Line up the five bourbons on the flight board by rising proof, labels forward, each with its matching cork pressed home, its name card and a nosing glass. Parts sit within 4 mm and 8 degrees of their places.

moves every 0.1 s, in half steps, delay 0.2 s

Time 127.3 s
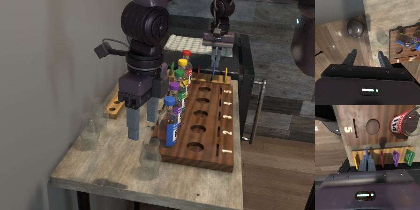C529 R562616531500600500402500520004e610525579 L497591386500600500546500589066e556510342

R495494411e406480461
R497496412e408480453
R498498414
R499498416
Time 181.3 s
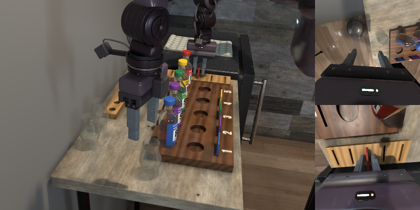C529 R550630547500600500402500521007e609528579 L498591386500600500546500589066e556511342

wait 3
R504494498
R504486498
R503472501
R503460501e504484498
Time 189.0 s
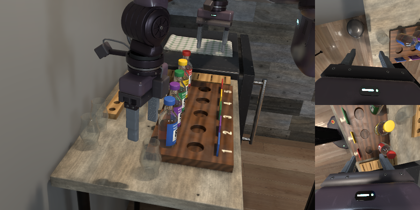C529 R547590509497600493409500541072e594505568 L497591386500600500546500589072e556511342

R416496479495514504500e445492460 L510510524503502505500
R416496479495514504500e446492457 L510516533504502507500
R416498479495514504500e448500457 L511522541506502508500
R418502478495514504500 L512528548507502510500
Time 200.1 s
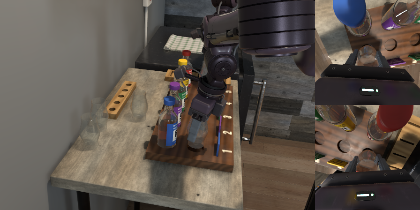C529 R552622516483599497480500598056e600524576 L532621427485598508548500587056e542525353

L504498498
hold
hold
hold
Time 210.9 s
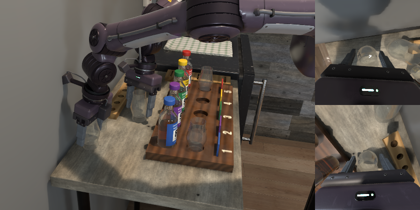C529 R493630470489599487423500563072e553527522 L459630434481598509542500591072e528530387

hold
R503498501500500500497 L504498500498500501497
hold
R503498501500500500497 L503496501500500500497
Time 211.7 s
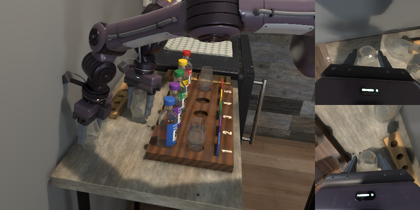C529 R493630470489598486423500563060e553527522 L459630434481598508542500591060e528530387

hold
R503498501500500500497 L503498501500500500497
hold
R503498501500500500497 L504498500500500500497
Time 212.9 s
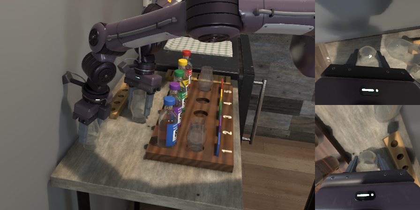C529 R493630470490599487423501563056e553527522 L459630434482598508542500591054e528530387

R503462501e501478497 L503456501
R504454503e503472496 L504446500
R504450503 L504442500e504470503
R503446501 L504436500
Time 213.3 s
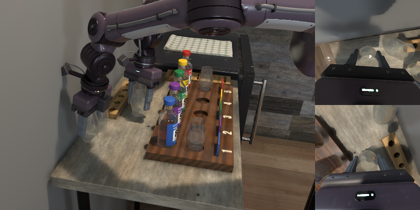C529 R492622470490599487423500563056e553522523 L459620434482598509542500591054e529525385

R504438498 L501426502
R506430499 L503420501
R507420501 L504414500
R505416502 L506412499
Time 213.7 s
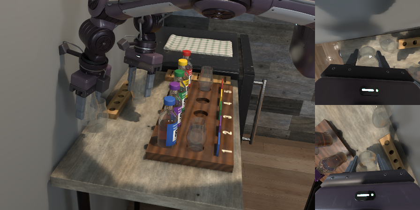C529 R493610470489599487423500563056e555515525 L459606434482598508542500591054e530517384

R504418503e511458495 L511416499e510460506
R504426505500502500500e511460495 L520430504500502500500e510462502
R511434508e512468501 L530448507
R523450511500506500500e515478513 L547466510498504501500
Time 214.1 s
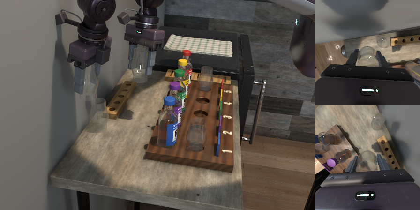C529 R493592470489599487423500564056e559505525 L461588434481598509543500590054e533508382

R534464515500510500500e516484523 L563478511498506501500
R548476521500514500500e519490540 L578488513500506500500
R562486527500518500500e525494550 L587494518500508500500
R571496532500522500500e529498555 L591498518500508500500
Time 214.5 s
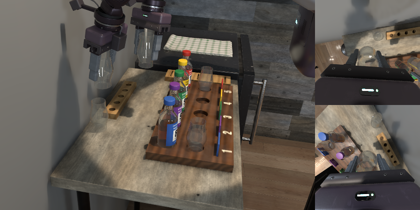C529 R500584473488599488428500569056e563501532 L474583436481598509546501589054e536504375

R575500535500522500500 L589498519500508500500
R576500532500522500500 L587498518499508498500
R575500530499522498500 L587498520499508498500
R575500530499522498500 L588498517502508499500e508494489
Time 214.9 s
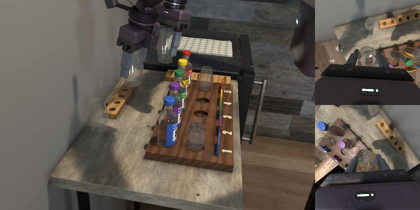C529 R515583480485598490441500581056e570501545 L493583440482598510552501586054e539503368

R577498529500522500500 L589498514502508499500
R578498529500522500500e536500538 L589498514499508498500
R575500530500522500500e542488531 L590500516499508498500
R567506528499520498500e541486525 L588500517500508500500
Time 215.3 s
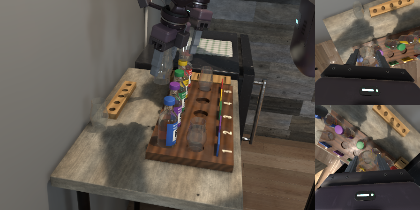C529 R534584488484598492457500591056e579501556 L515583445483598511557501582054e541502366

R558514523499518498500e530498521 L585502514500508500500
R546526517502514499500e515510517 L573510513499506498500
R533538513502510499500e503518512 L561520510499506498500
R519550506e492524506 L544534508
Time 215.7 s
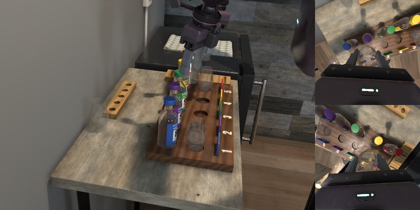C529 R545588493483598495469500595056e586500561 L532585448483598512562501579054e541500368

R509556500500502500500e481526502 L530548503502502499500
R506558499e476534501 L516560501
R504558498e477540502 L506564499
R504558498e479538499 L504564500
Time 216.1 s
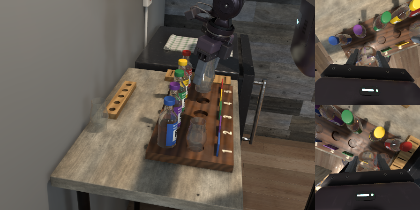C529 R547599494483598495471500596056e583507562 L537595449484598512563500578054e538504371

R502556499e480532496 L504562500
R502548499e483528497 L504556500
R503542501e488524499 L503552501
R502534499e490520498 L502544499
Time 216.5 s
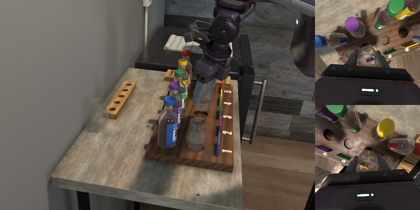C529 R547613494483598495471500596056e578514561 L537610450484598513563500578054e534512375

R502528499e492518497 L502536499
R502526499e493516499 L501530497
R503524501e493516499 L503528496
R502518499e493512499 L502522499
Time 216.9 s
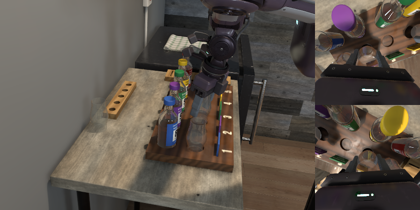C529 R547620494483598495471500596056e577518561 L537618449484598513563500578054e532517377

R502512499e496508497 L502516499
L500506500
hold
hold
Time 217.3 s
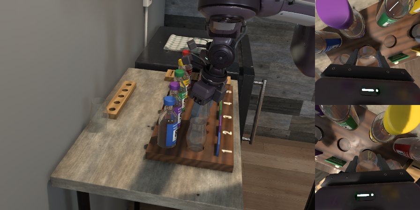C529 R547623494483598495471500596056e576520560 L537622449484598513563500578054e531520377

hold
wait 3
R501500497
R500500496 L501500497
hold
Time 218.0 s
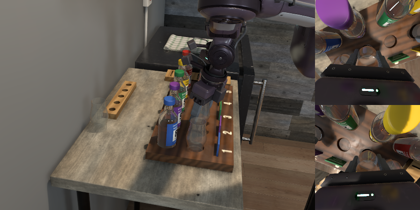C529 R547623494483598495471500596056e576520560 L537622449484598513563500578054e531520377

hold
hold
L504500500
R504500498 L504502500
R504502498 L502502499
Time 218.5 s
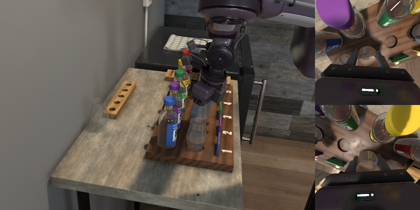C529 R546623493483598495471500596056e575520560 L537622449484598513563500578054e531520377

R502504499 L502502499
R502504499 L504504498
R502504499 L504506498
R502506499 L501508497
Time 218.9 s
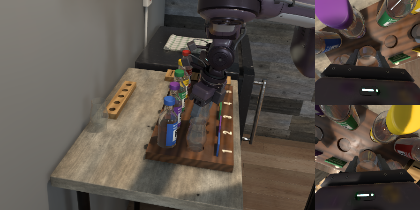C529 R547624493483598495471500596056e575521560 L537623449484598513563500578054e531521377

R502506499 L501508497
R504508498 L500508500
R504508498 L500506500
R502508499 L502506499
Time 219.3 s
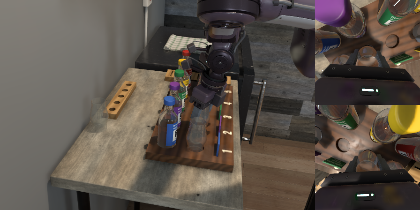C529 R547626493483598495471500596056e575522560 L537626449484598513563500578054e531522378

R500506500 L504506500
hold
R502500499
hold
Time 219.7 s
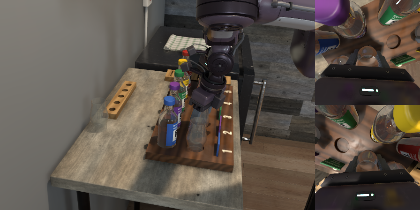C529 R547628493483598495471500596056e574523560 L537627449484598513563500578054e530523378

hold
R502500499500500500516 L500500500500500500519
hold
hold
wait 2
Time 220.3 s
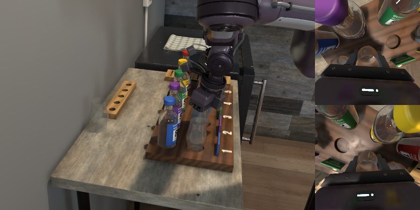C529 R547628493483598495471500596056e574523560 L537627449484598513563500578054e530523378

R502500499
L504498498
hold
hold
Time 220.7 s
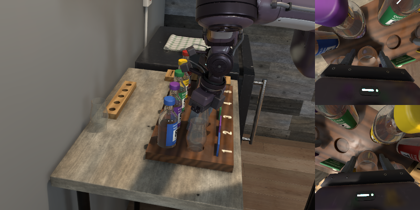C529 R547628493483598495471500596072e574523560 L537627449484598513563500578073e530523378

hold
R502492499 L502492499
R502484499 L502486499e501486502
R502472499 L502472499
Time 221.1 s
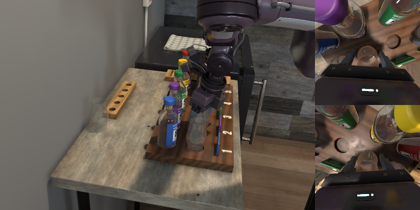C529 R547627493483598495471500596072e574523560 L537627449484598513563500578073e531523378

R503462501 L502460499
R504450500 L501448497
R502442499 L503442496
R502436499e517462503 L503434501
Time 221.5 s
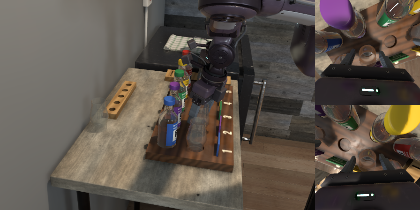C529 R547619493483598495471500596072e577518561 L537619449484598513563500578073e532517376

R502434499 L502428504e514456493
R502442504 L498422501e519454489
R503454510500498500500 L496422500
R510464524498494501500 L487432500500498500500
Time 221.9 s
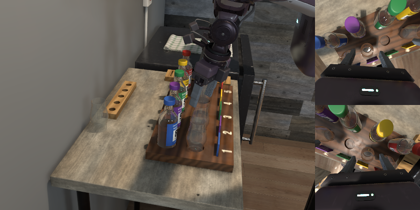C529 R547604494483598495471500596072e581510562 L536601449484598513563500578073e535508373

R515474540499490503500 L471446501500496500500
R521488557500488504500 L453462503498494501500
R524498568498484505500 L437476504498494501500
R527500574498482505500 L425488506500492500500e498498510
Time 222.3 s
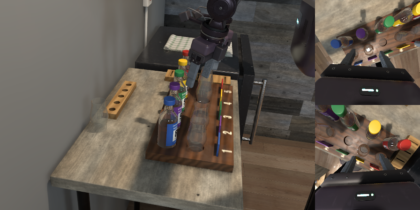C529 R549600502482598493464500593072e594511571 L530590449483598512561500580073e538503370

R528500575498482505500 L418498509500490500500e493500517
R530500575498482505500 L416500510501490502500e490504525
R530500575498482505500 L418498509501490502500e489504528
R532498575498482505500 L417496507501490502500e489504532
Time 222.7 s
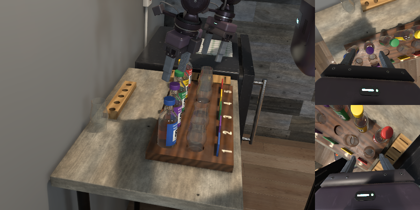C529 R555600519479597488452500587072e620522580 L512589451483598511555500583073e537503373

R531498574498482505500 L417496507501490502500
R529500568500482504500 L418498505500490500500
R525500561499484503500 L417498503500490500500
R522498549499488503500e542514486 L415500504501490502500
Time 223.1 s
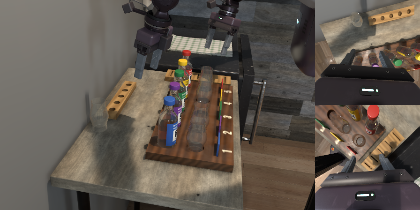C529 R562600538477596482439500579072e644537579 L490589453482598509548500588073e535505380

R517498539499492503500e531500490 L415500504501490502500
R510498526501494502500e515496495 L420506505501490502500
R505496515500496500500e504496500 L427512506499492503500
R503496505500498500500 L444526503499494503500
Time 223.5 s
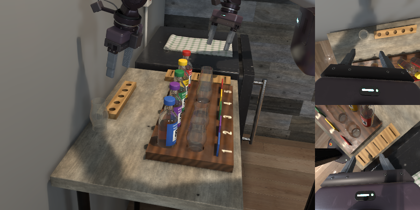C529 R565600545477595480434500575072e652539576 L474589455481598508542500591073e532507391

L458540500501494502500
L472554498
L486562498e493534521
L496556497
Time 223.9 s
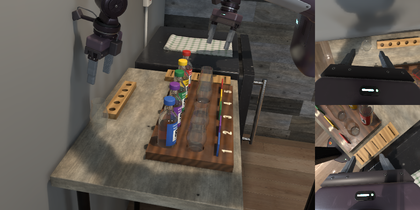C529 R565600546477595479433500575072e652539576 L463598455481598507538501593073e530514399

L501544497
L504528498
L505516497
hold
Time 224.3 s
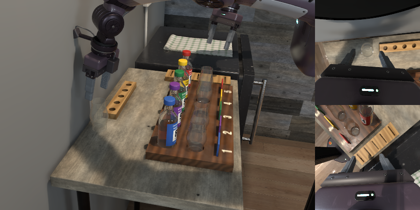C529 R565600546477595479433500575072e652538576 L462609456480598507538501592073e529519401

hold
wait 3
L502498495
R502498495
hold
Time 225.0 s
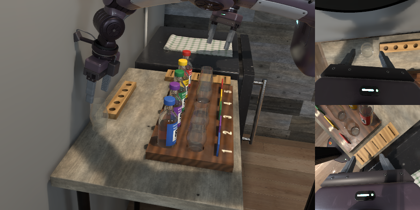C529 R565600546477595479433500575072e652538576 L463609455480598507538501592073e529520400

hold
R502498499
hold
L502504499
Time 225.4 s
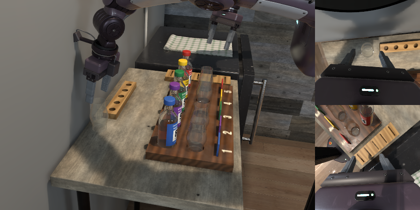C529 R565600546477595479433500575072e652538576 L463609455480598507538501592073e529520400

L501512497
L503522496
L504532498
L502538499
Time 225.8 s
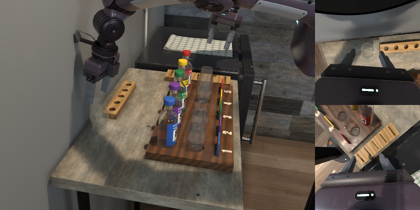C529 R565600546477595479433500575072e652538576 L462611455480598507538501593073e529521401

L502542499
L502542499
L502540499
L501538497
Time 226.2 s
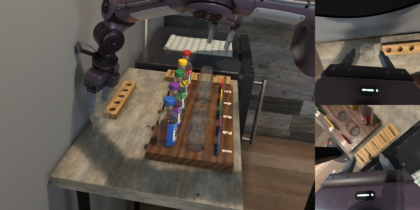C529 R565600546477595479433500575072e652538576 L462620456480598507538501592073e528527402

L504536498
L504524498e503514514
L503512496
L503504496
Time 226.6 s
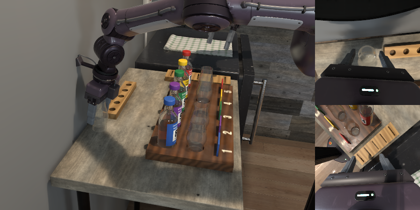C529 R565600546477595479433500575072e652538576 L462629456480598507538501592073e528532404

hold
hold
L503498496500498500497
hold
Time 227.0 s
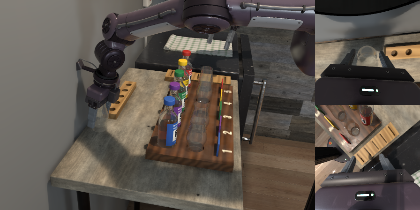C529 R565600546477595479433500575072e652538576 L463630456480598507538501593073e528532404

hold
hold
hold
L501498497500500500497
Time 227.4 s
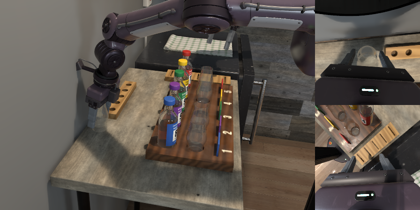C529 R565600546477595479433500575072e652538576 L463630456480598507537501593070e528532404

hold
L503498496500500500497
hold
L503498496500500500497
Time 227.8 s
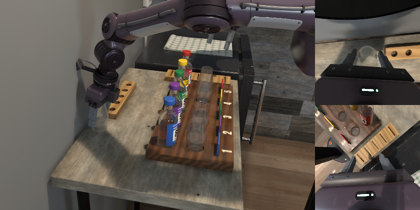C529 R565600546477595479433500575072e652538576 L462630456480598507537501593064e528532405

hold
L504498498500500500497
hold
L502498499503500501497
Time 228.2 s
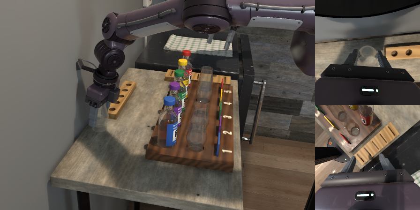C529 R565600546477595479433500575072e652538576 L463630455481598507537501593058e528532405

hold
L503498496500500500497
L503500496
hold
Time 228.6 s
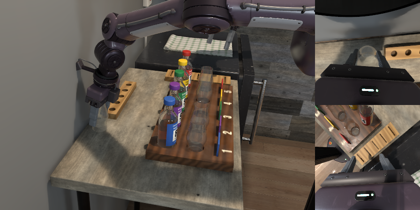C529 R565600546477595479433500575072e652538576 L462630456480598507537500593056e528532404

hold
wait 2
L502492495
L502484495
L501468497
